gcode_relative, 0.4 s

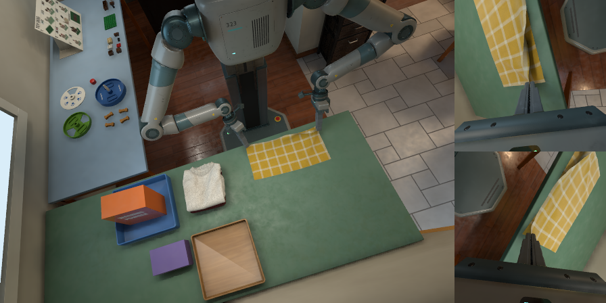R 302 -107 35, 46 23 -86, 77 39 51, 1. L 326 272 46, 49 -6 -87, -86 11 -49, 2. Base. Camera 843 -139 1244, -40 -6 -91, 23 96 -16

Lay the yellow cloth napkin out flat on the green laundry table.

T1 G91 G1 X-3.2 Y-4.1 Z-5.9 A3.8 B-7.5 C-0.2 S0.2
T2 G91 G1 X-6.3 Y0.8 Z-10.6 A-1.3 B-10.0 C-2.6 S3.6
